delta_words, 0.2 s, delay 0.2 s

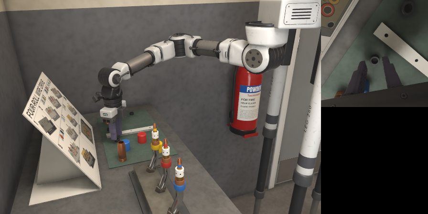R -182 463 864, 0 100 0, 35 0 94, 30. Base. Camera 494, -1 38 92, 100 3 0

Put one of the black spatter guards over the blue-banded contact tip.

R down 16 near 1 tipaway 0
